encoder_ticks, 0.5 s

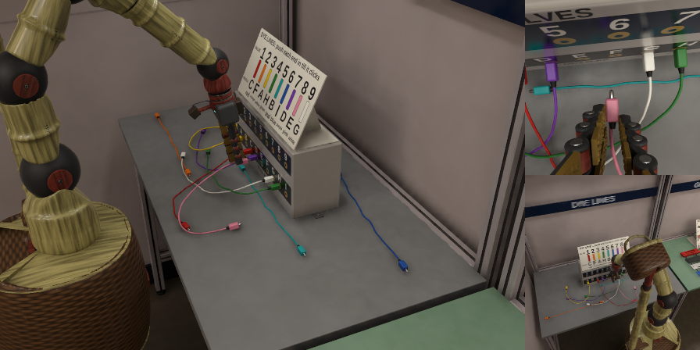R joints -15 -4 32 108 -7 36 25, 509 111 966, 17 -3 -99, -8 -100 2, 13. Torso joints 169. Base. Camera 83 -1185 1737, 31 80 -52, 93 -38 -3
1874,1997,2409,3271,1969,2460,2330,13,169,0,0,2048

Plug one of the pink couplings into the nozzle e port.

1859,2071,2427,3218,1987,2414,2295,0,169,0,0,2048
